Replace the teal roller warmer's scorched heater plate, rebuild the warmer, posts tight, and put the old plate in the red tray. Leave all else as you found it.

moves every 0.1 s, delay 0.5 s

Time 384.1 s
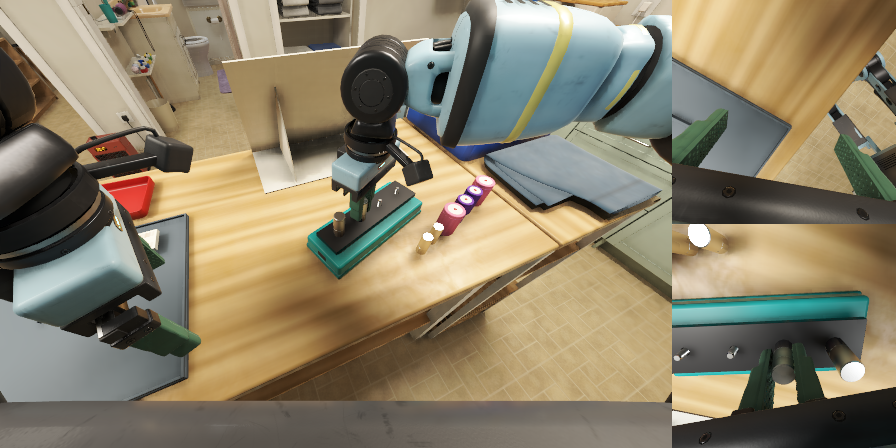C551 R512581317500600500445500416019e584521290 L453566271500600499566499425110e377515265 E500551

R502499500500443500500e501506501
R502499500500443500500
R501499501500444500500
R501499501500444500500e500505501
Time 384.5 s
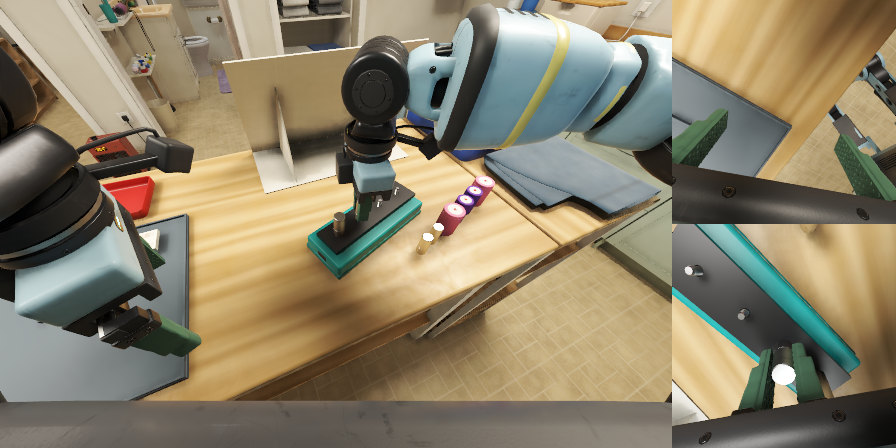C551 R512581318501600500525500403019e584525291 L453566271500600499566499425110e377515265 E500551

R501499501500443500500
R501499500500443500500e502503500
R501499500500447500500
R500499500500467500500
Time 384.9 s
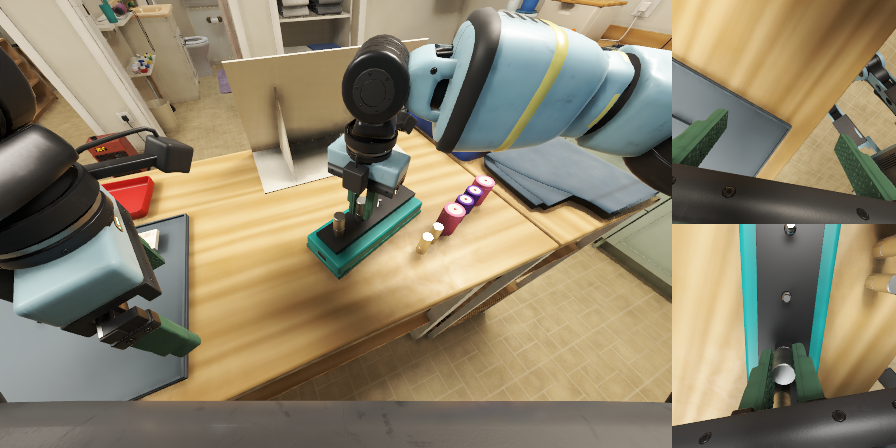C551 R512580318500600500588500453019e584527291 L453566271500600499566499425110e377515265 E500551

R500499500500488500500
hold
hold
R500499500500500500514
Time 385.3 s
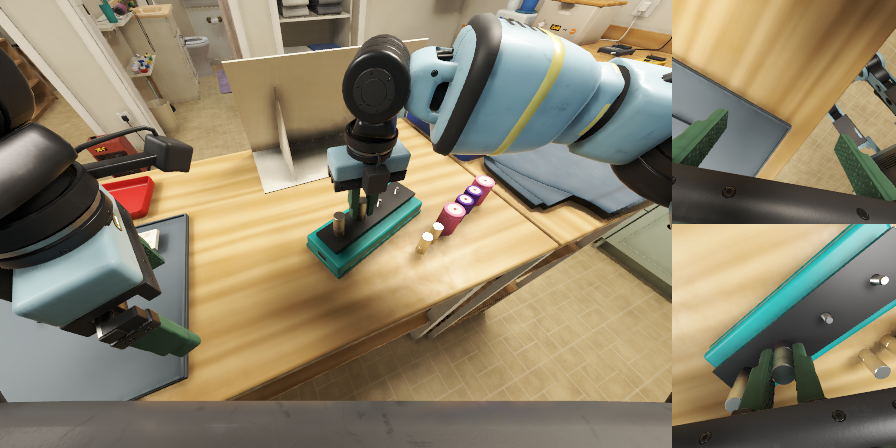C551 R512581318500600501594500534019e585530292 L453566271500600499566499425110e377515265 E500551

R500499500500500500510
hold
hold
R500501500500504500500
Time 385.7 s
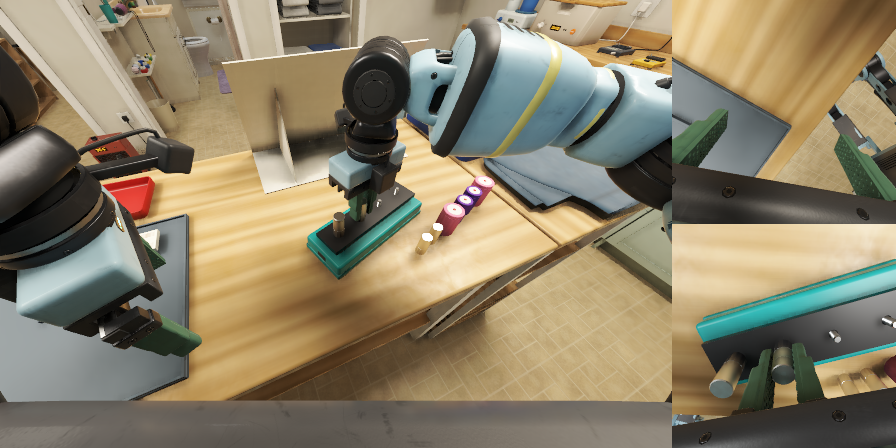C551 R512581318500600501580500560019e584531292 L453566271500600499566499425110e377515265 E500551

R500501500500523500500
R500500500500544500500e500495499
R500500500500554500500
R500499500500556501500e502493498
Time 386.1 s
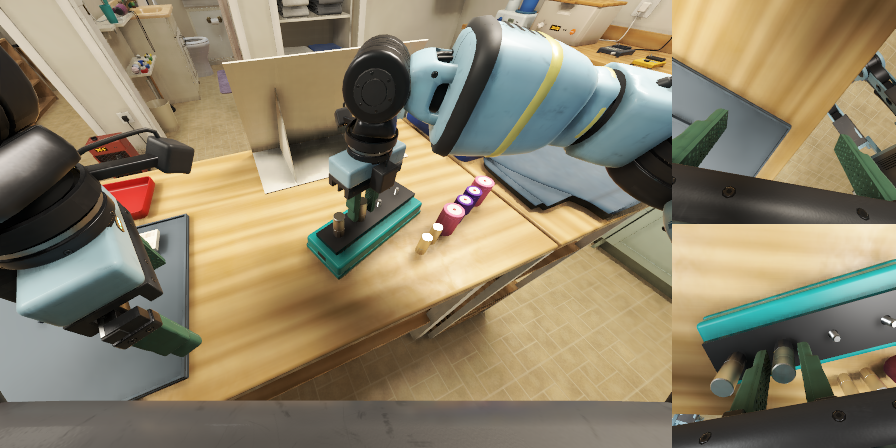C551 R512580318500600501580500560029e584531292 L453566271500600499566499425110e377515265 E500551

R501500500500556500500
R501500500500556500500e499493499
R500500500500557500500
R500500501500557500500e500491498
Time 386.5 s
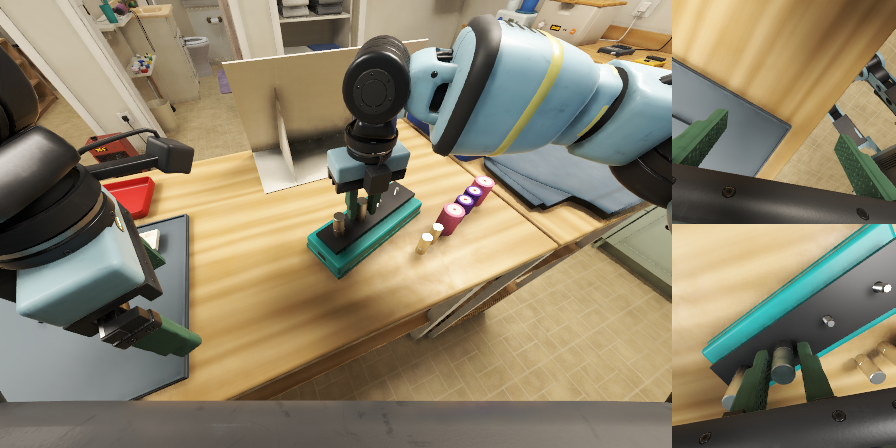C551 R512580318500600501598500521029e584530292 L453566271500600499566499425110e377515265 E500551

R500500501500556500500
R500499500500556500500
R500500499500556500500e499491498
R500500500500556500500
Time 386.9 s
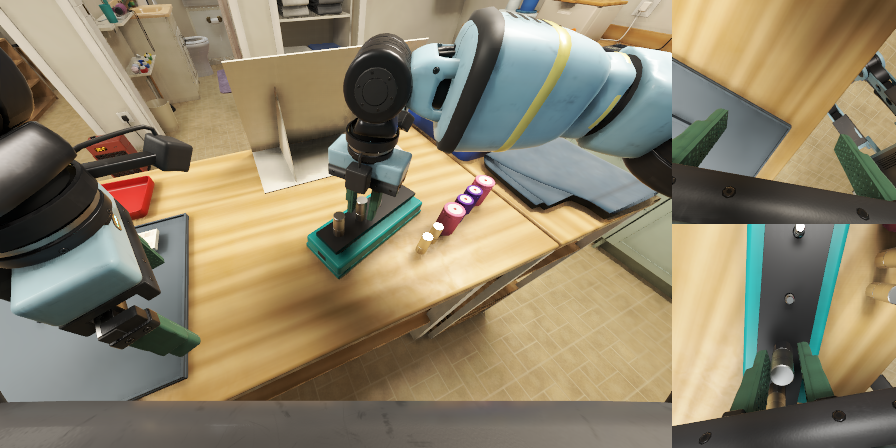C551 R512580318500600501582500442029e585528291 L453565271500600499566499425110e377515265 E500551

R500500500500556500500
R500500500500557500500e498492498
R500500500500556500500
R500500500500556500500e498489497
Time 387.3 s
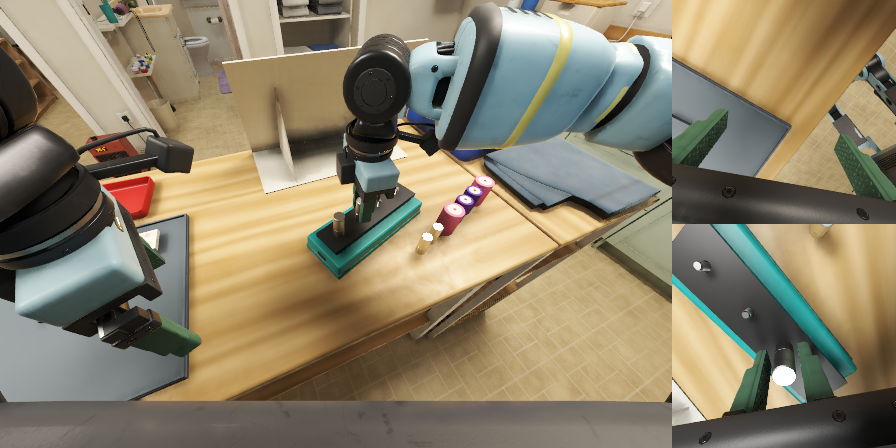C551 R513580318501600500512500401029e584525291 L453566271500600499566499425110e377515265 E500551

R500500499500556501500
R500500500500557500500
R500500500500557500500e497492498
R500500500500556500500e498488496
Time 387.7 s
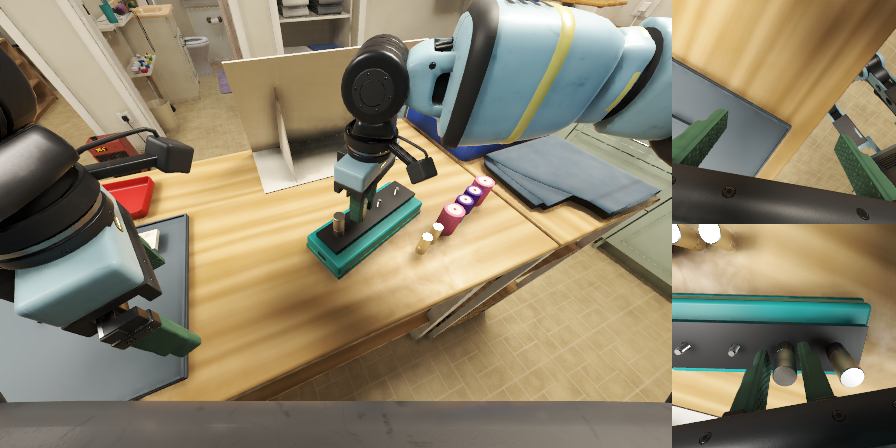C551 R512580317501600500434501425029e584521290 L453566271500600499566499425110e377514265 E500551

R500500500500556500500
R500500500500556500500e496490497
R499500501500556500500
R499500500500552500500e495488496
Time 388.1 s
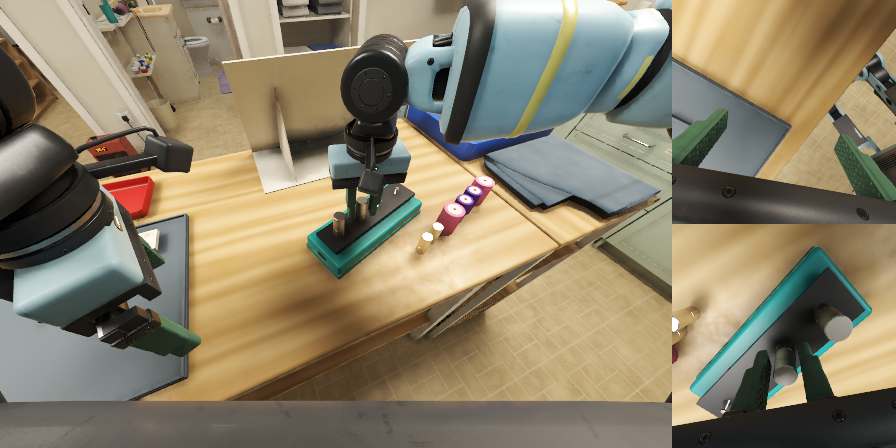C551 R512580317500600499400500498029e583517289 L453566271500600499566499425110e377515265 E500551

R500500500500533501500
R501500500500512500500
R500500500500502500500
R500500500500500500487
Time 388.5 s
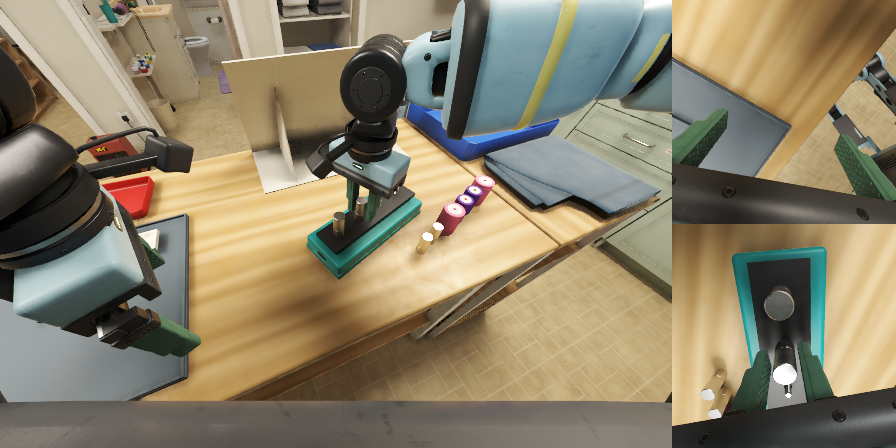C551 R511580318500600499439501579029e581512287 L453566271500600499566499425110e377515265 E500551

hold
hold
hold
R500500500500496500500
